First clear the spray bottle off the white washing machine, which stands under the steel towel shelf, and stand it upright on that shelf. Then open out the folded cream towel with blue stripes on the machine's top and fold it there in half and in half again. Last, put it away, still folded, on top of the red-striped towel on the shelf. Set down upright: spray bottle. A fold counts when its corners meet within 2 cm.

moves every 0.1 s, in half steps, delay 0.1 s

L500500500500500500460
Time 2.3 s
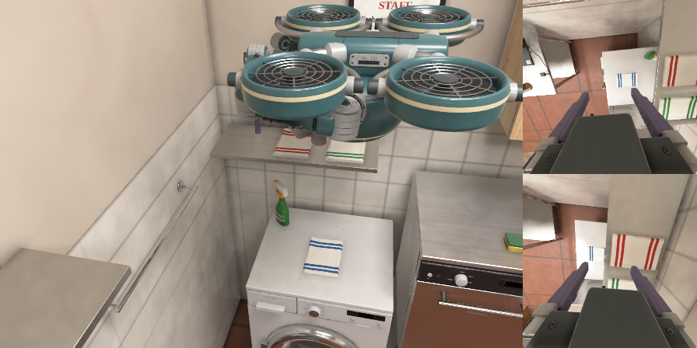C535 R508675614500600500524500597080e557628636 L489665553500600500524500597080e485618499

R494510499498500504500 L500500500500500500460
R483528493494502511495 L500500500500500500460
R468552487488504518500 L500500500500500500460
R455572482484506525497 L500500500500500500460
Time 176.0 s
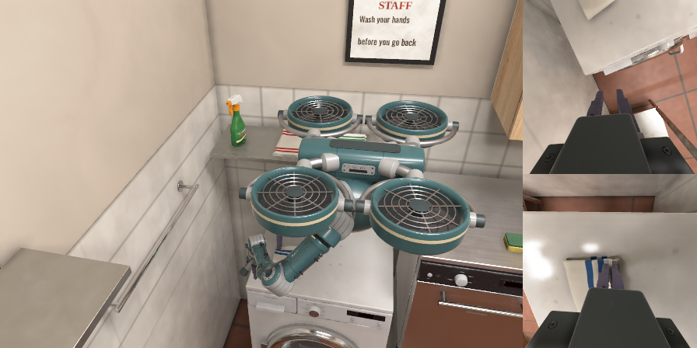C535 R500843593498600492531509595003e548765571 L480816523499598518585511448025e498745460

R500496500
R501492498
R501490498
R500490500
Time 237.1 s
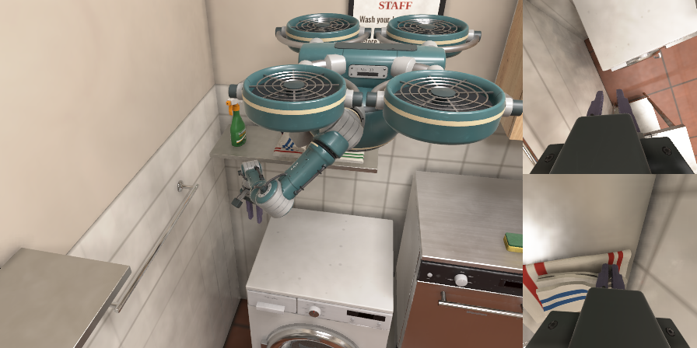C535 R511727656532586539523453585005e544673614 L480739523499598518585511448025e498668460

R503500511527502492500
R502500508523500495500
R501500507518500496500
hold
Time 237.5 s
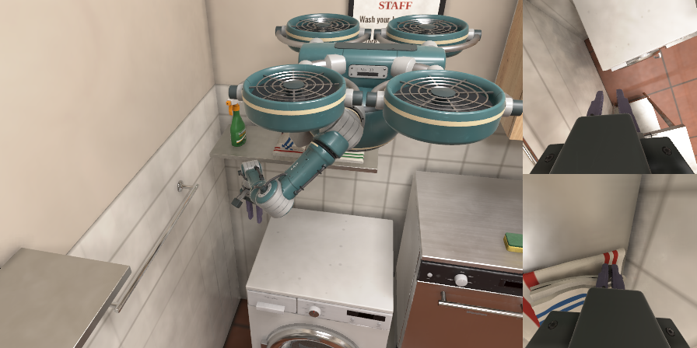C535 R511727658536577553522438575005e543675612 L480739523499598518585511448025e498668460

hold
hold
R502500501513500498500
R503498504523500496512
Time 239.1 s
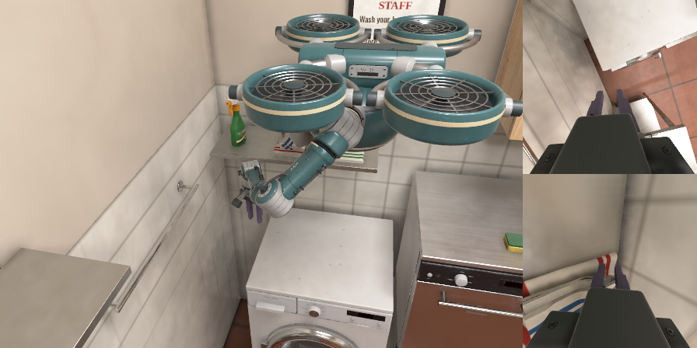C535 R509725662530569566520428567017e545676611 L480739523499598518585511448025e498668460

R489490499495492509500
R496486495489494508500
R497478489479496509500e517488523
R499470486472498510505
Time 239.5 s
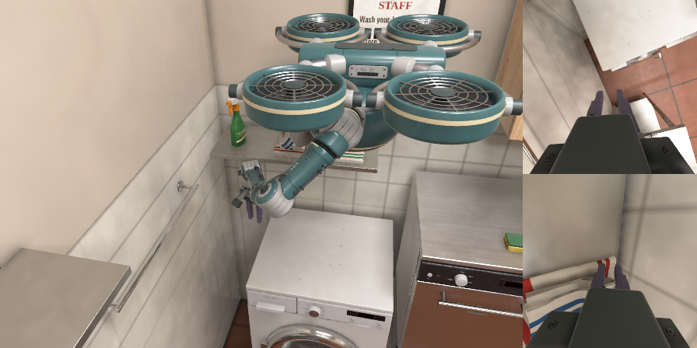C535 R507723661522574564521433571017e548676613 L480739523499598518585511448025e498668460

R496468482469496511500
R498472478467496510519
R499476477467498510500
R500478475467498510519
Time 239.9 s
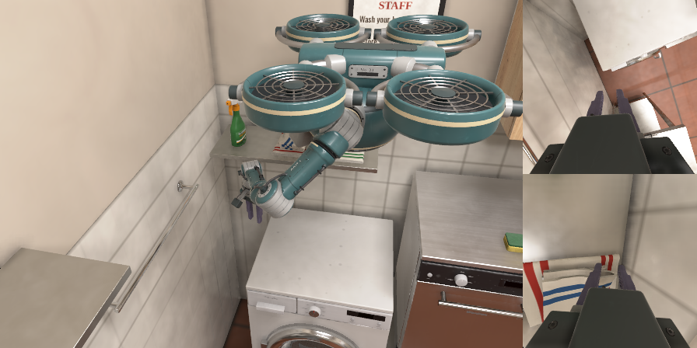C535 R507717657515587547523451584035e551673617 L480739523499598519585511448025e498668460

R503480474467498510500
R504482472468498508511
R502486476472500505500
R501488482479500505500e501490510
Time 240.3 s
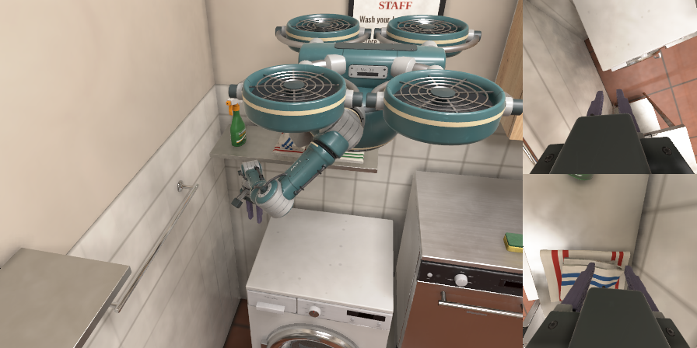C535 R507712651508597524524474594056e552671619 L480739523499598519585511448025e498668460

R500494491489500503500
R501498498
hold
hold
hold
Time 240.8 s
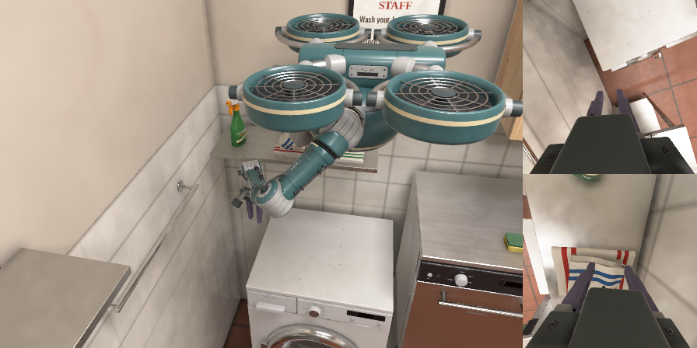C535 R507712650507598520524479595056e553670621 L480739523499598518585511448025e498669460

R500500500500508500500e498494504
R500500500500518500500e498488508
R499502502500528500500e496484511
R499502502500536500500e494482515
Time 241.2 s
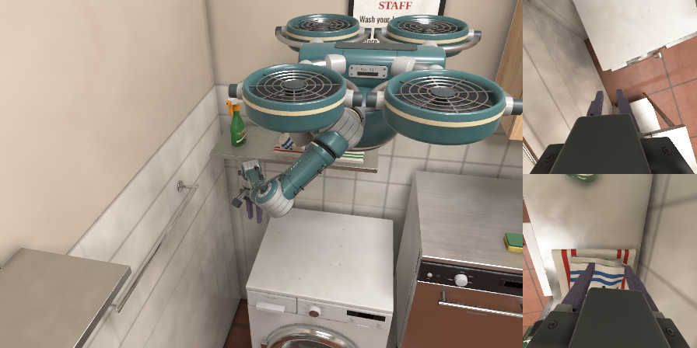C535 R507712650509598519534479592056e552669622 L480739523499598518585511448025e498668460

R500502500500540500500e492482514
R500500500500540500500e493480512
R500502500499540502500e492480511
R499502502499540502500e494480511
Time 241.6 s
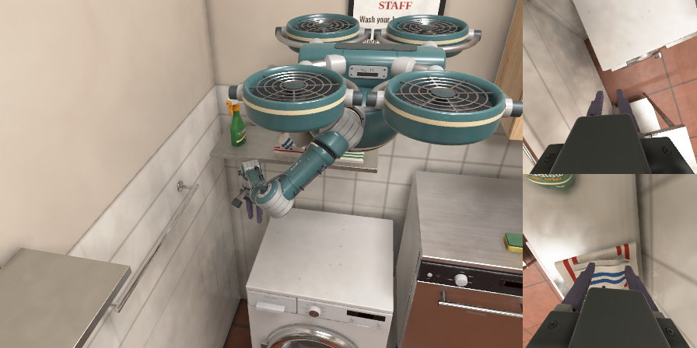C535 R507712650514598516555479581056e551666624 L480739523499598518585511448025e498669460

R499502502502540501500e492482510
R499500502502542501500e491482509
R500502500500542500500
R500502500499540502500
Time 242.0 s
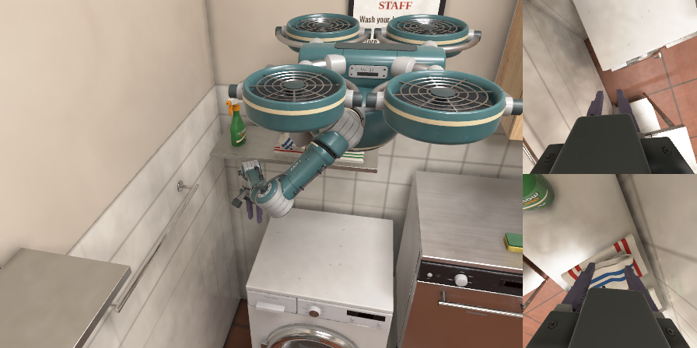C535 R507713651517598512576479561056e549662626 L480739523499598518585511448025e498668460

R498502499499538502500
R497500501502540501500
R497500501502540501500
R498502499500540500500
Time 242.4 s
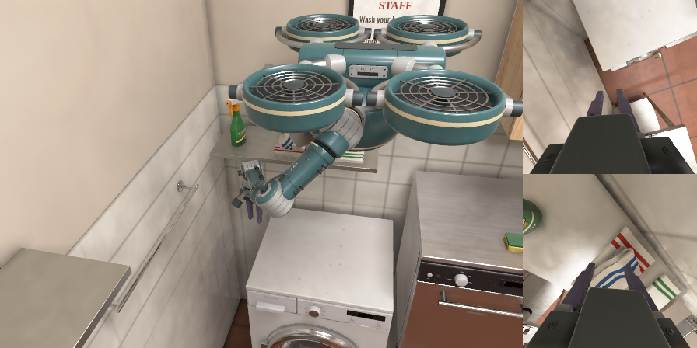C535 R507713651519598507590479538056e546662625 L480739523499598518585511448025e498668460

R498502499500540500500
R497502501500540500500
R497502501502540501500
R497502501502540501500
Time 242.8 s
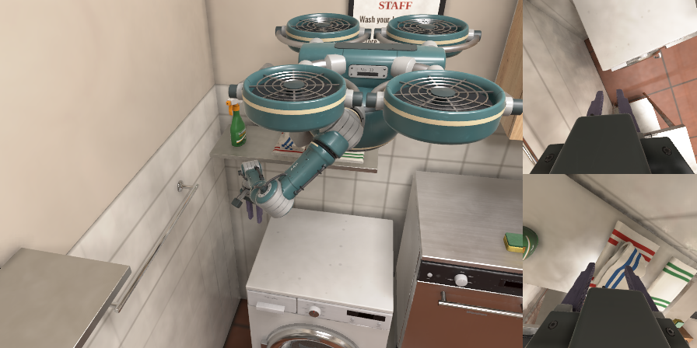C535 R506713651520598501598480508056e542661623 L480739523499598518585511448025e498668460

R498502499500540500500
R498502499500538500500
R497502501502532501500
R497500501502524501500
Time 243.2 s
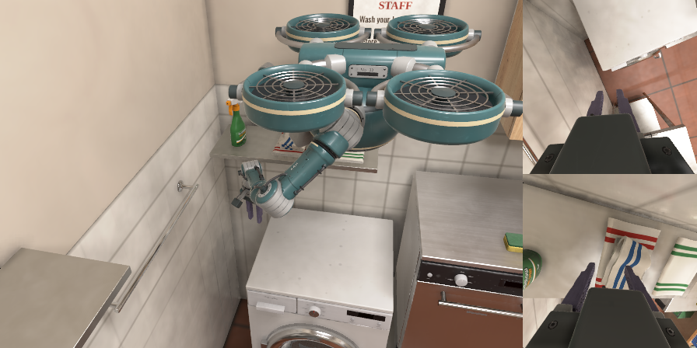C535 R506714651520598497597480484056e541661623 L480739523499598518585511448025e498668460

hold
R500500500500504500500
hold
hold
R505500498501494503500
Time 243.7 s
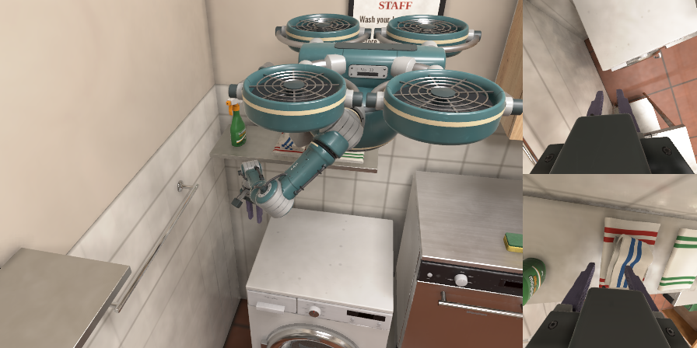C535 R506714651519598495595480476056e540660623 L480739523499598518585511448025e498668460

R511500497503486506496
R519498494506474510500e556516515
R523496495508468511494e571508521
R527496492508464511500e579498523
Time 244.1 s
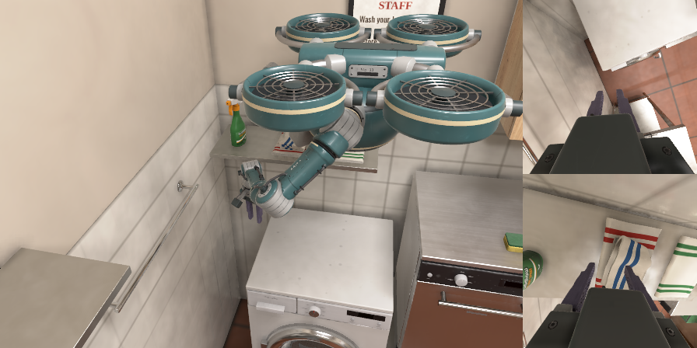C535 R509713650513599502599487491056e550663625 L480739523499598518585511448025e498668460

R526498489505464512500e577490522
R525498488505462512497e577480522
R525498488507462513495e575470521
R525498488507464513500e572468514
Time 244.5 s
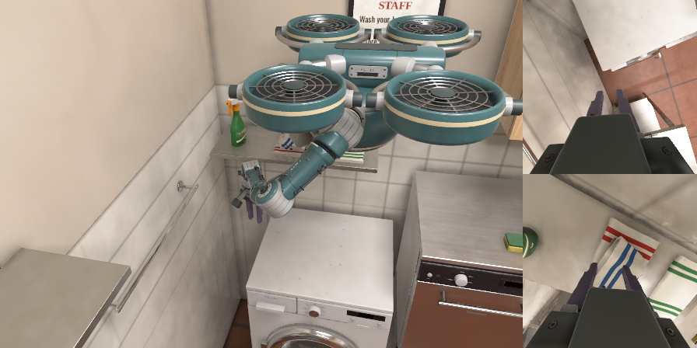C535 R514713648503599509599495516045e566660630 L480739523499598518585511448025e498669460

R525498491507464513497
R525500491505464512500
R524500493507464513500
R524502493507464513500
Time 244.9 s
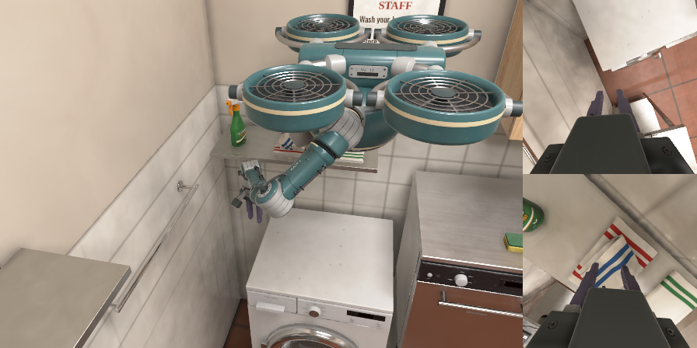C535 R518713646493599513593502537042e576656630 L480739523499598519585511448025e498668460

R526504494508464514497
R530508496511466513500
R533510498516468513500
R535510499518468512500
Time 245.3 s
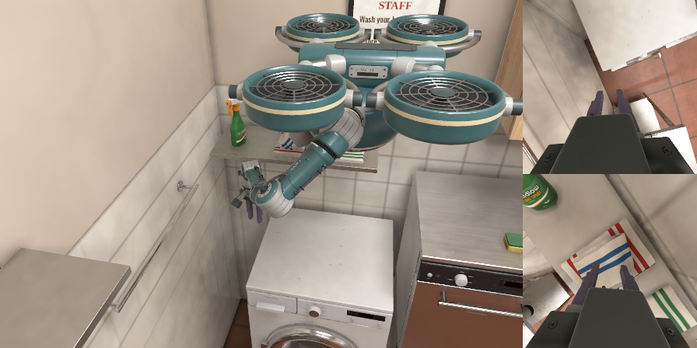C535 R523713645479596516580507559039e588658625 L480739523499598518585511448025e498668460

R534512500519468515500
R533514502517468514500
R535516503517468514497e556510435
R533514502517468514500e546512432
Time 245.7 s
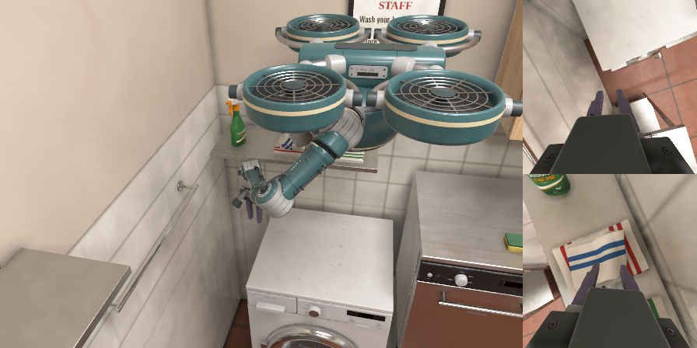C535 R531716645464591522562506578039e604662611 L480739523499598518585511448025e498668460

R534514500519468515496e539514428
R533514502519468515500e533510431
R534516500517468514500e526508439
R532516499517468514500e520504447
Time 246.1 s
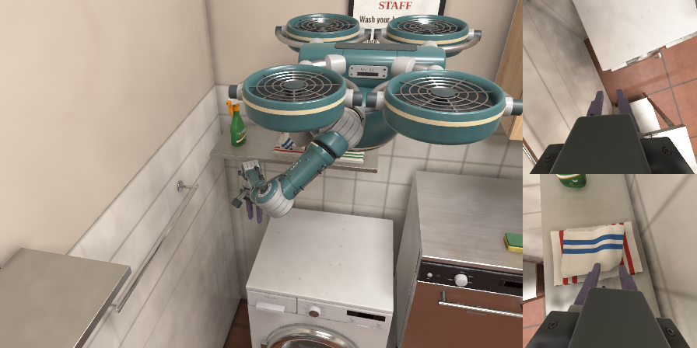C535 R537718646451584523545502589035e610663600 L480739523499598518585511448025e498668460

R532514499518468512500e514504453
R527510501517474511500e508504465
R520508502513480509500e504506477
R511506501e501504489
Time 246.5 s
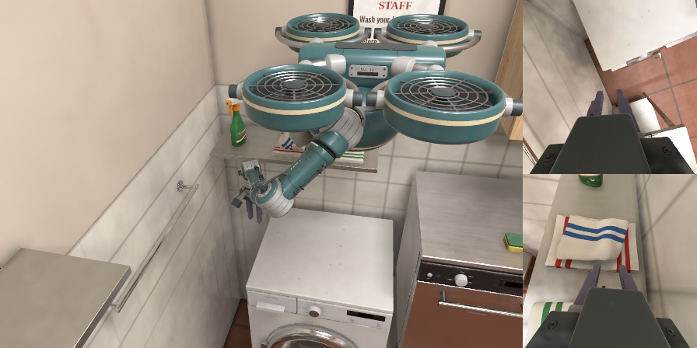C535 R543721646440577522528495596035e613664591 L480739523499598518585511448025e498668460

R504502500e500502496
hold
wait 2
R498500499495504502500e494512494
R497500496490510506500e485524485
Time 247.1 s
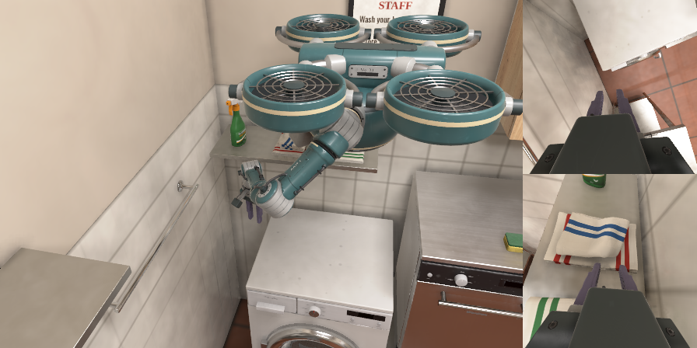C535 R544721646438576521525493597035e613665589 L480739523499598518585511448025e498669460

R497500496483518511500e478536479
R496500495476522514500e477532480
R496500495472526514500
R496500495472526514500
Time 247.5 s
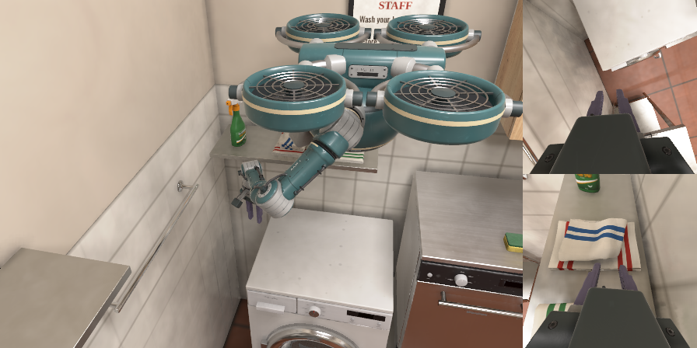C535 R543721645435574519537509593035e609671586 L480739523499598518585511448025e498668460

R496500495473526515500
R495498497473526515500
R496498495473526515500
R496498495472526514503
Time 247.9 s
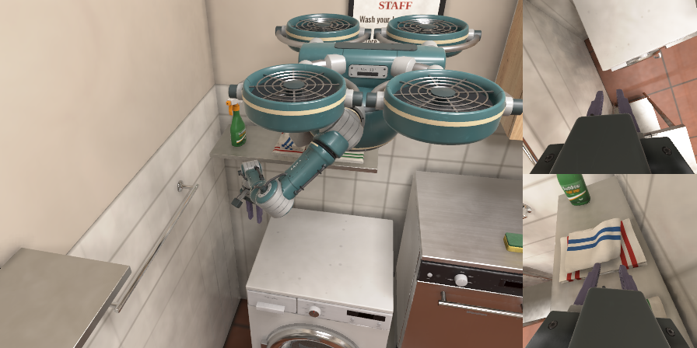C535 R542721644431570518551530581035e608673584 L480739523499598518585511448025e498668460

R496500495473526515500
R496500498473526515500
R496500498473526515500
R496498498473526515500
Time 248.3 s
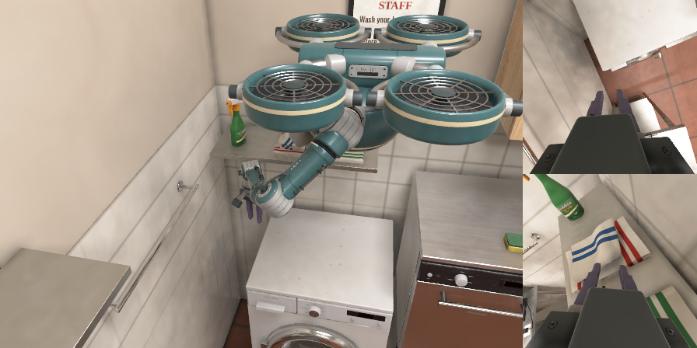C535 R542721644427566517560549563035e607674582 L480739523499598518585511448025e498668460

R495498497473526515500
R496498495472526514500
R497500496472526514500
R496500498473524515500
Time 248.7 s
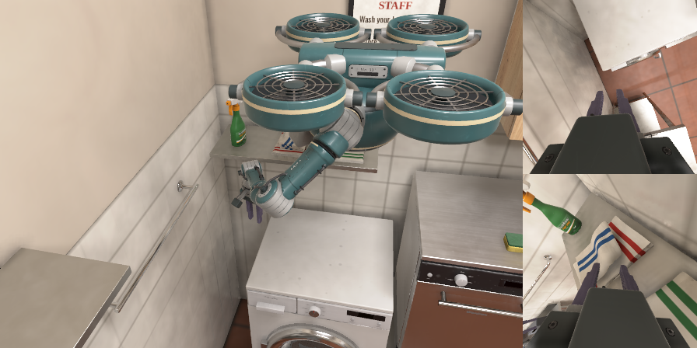C535 R541721643424562519564565540038e606676580 L480739523499598518585511448025e498668460

R496498498473526515500
R496498498473526515503
R496498498473526515500
R496500498473526515500
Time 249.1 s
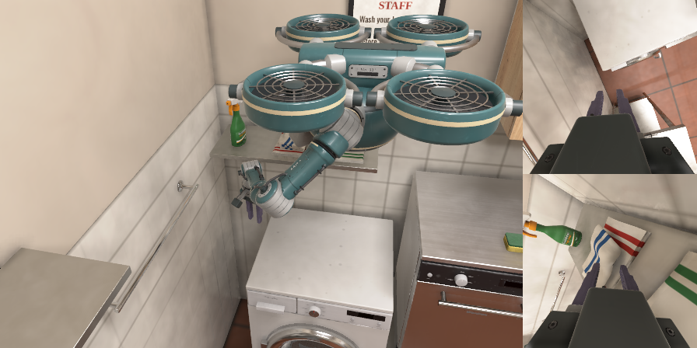C535 R540721642422559521562576519038e605677578 L480739523499598518585511448025e498668460

R497498496473526515500
R497498496473524515500
R496500498477520513500
R497500501484516509500
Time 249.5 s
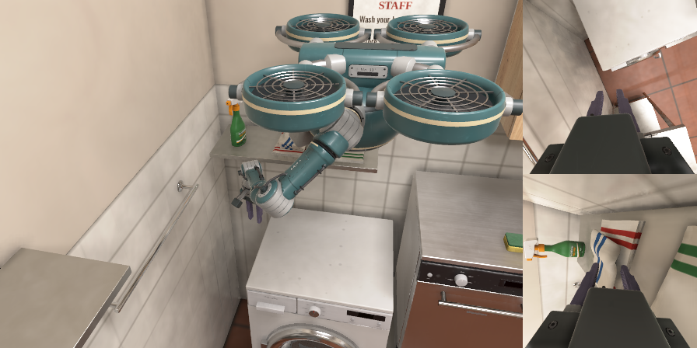C535 R539720642420554524554584491041e603678575 L480739523499598518585511448025e498668460

R498500499
hold
R500500500500500500500
hold
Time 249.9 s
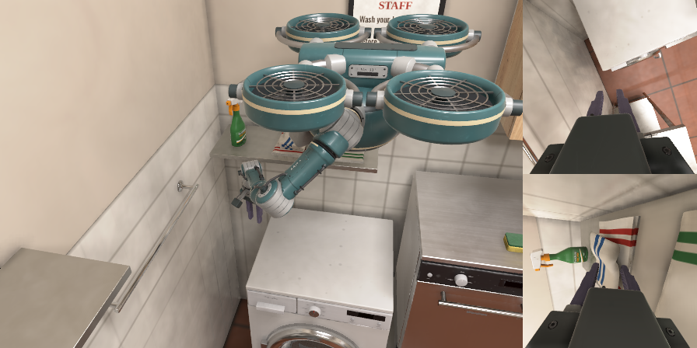C535 R539720642420553526551585483041e603678574 L480739523499598518585511448025e498668460

hold
R493508501
R484516500499500497500
R477518501
R476512503
R477508504
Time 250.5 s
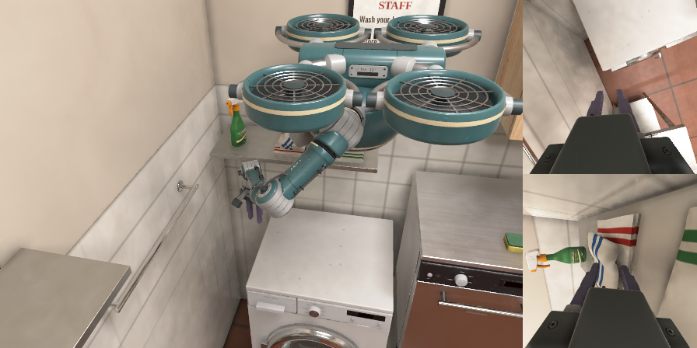C535 R537723642420554526552584483041e602679575 L480739523499598518585511448025e498668460

R479506505
R482504504
R486502504
hold
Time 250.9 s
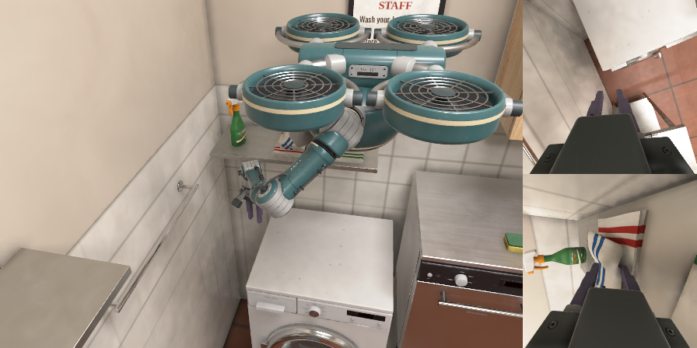C535 R532724643420554526551584483041e600681576 L480739523499598518585511448025e498668460

hold
hold
R500500500500500500472
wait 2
R498500499
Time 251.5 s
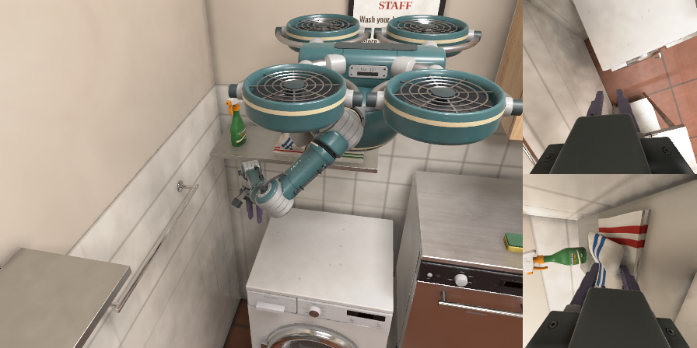C535 R531724643420554526552584483041e599681577 L480739523499598518585511448025e498668460

hold
hold
hold
R500500500500500500497
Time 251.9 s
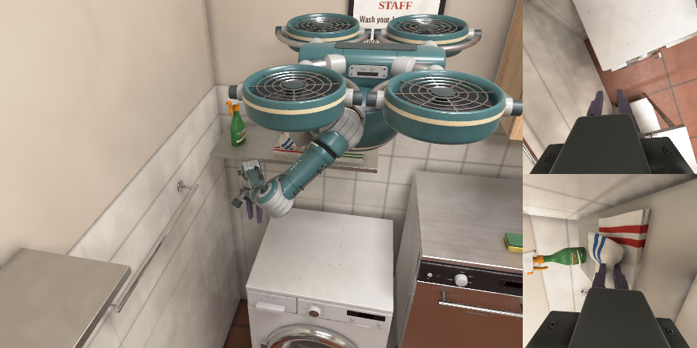C535 R531724643420554526552584483013e599681576 L480739523499598518585511448025e498668460

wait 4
R499502502
hold
R497502501
hold
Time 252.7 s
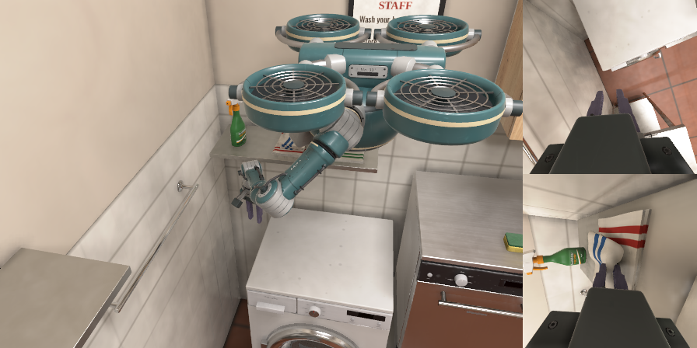C535 R531724643420554526552584483013e599681577 L480739523499598518585511448025e498668460

hold
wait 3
R498496499505500498500
R498492499511500497500
R498488499519500494500
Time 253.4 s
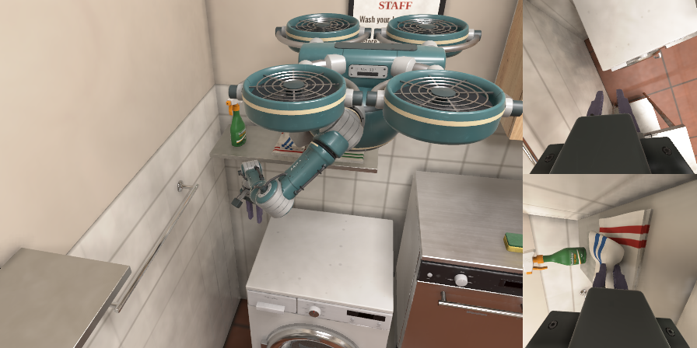C535 R531724643420554527552584485013e599681576 L480739523499598518585511448025e498668460

R496486498524500493500
R496484495527500492500
R496484495526500494500
R497482496526500494500
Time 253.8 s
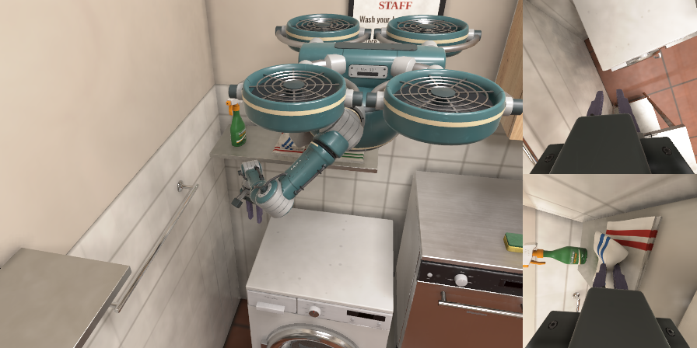C535 R530721642423553536556583498012e599681571 L480739523499598518585511448025e498668460

R497482496526498494500
R497486496522498494500
R496490498515500497500
R498494499508500498500
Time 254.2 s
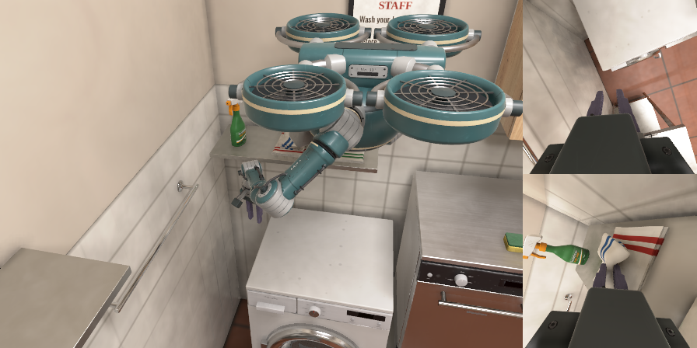C535 R530718642425550544559580512012e598681566 L480739523499598518585511448025e498668460

hold
hold
hold
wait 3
R502498505
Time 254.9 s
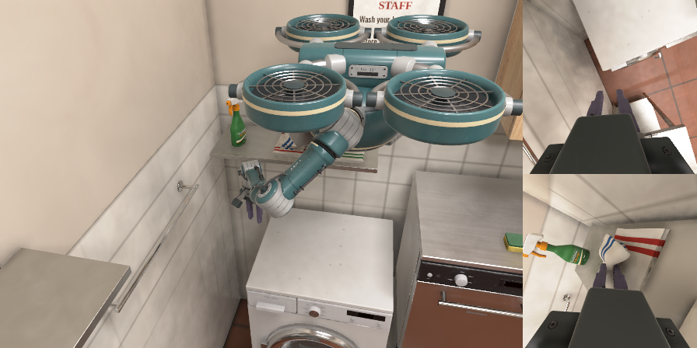C535 R529718642425549545560579514012e598680565 L480739523499598518585511448025e498668460

R503498511
R504496518
R505498521
R505504516503500499500
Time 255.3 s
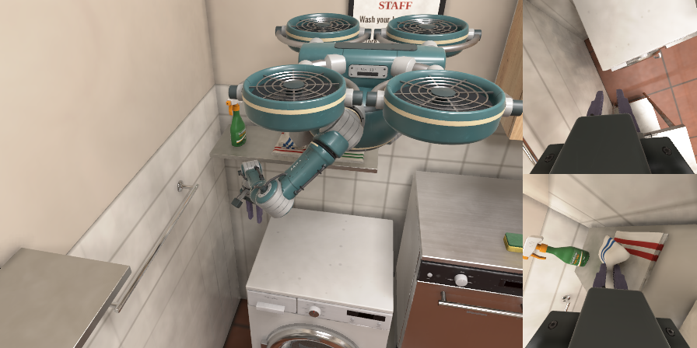C535 R530717645425549545560579514012e599681568 L480739523499598518585511448025e498668460

R505516507504500500500
R503520499504502500500
R500518496503502499500
R499514490
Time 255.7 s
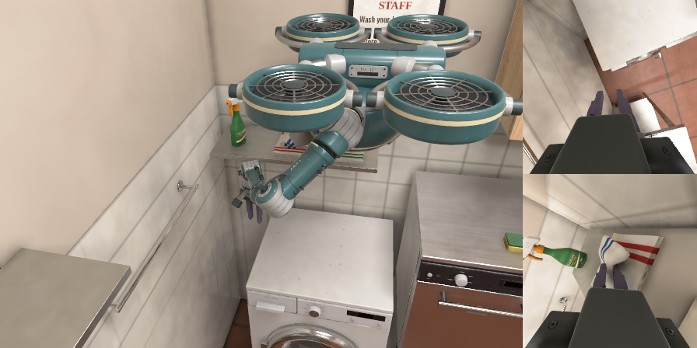C535 R531720645425548546560578515012e598681568 L480739523499598518585511448025e498668460

R500510488500500500500
R499508486497500501500
R499506486495500502500
R497506485492500502500e496502491
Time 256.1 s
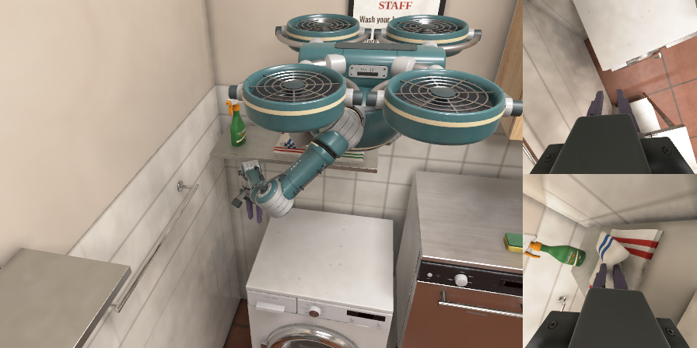C535 R530722643425548546560579515012e597681566 L480739523499598518585511448025e498668460

R497508485490500501500e497502494
R497508485487500502500e499502497
R499510486486498504500e502498501
R500508488486498504500
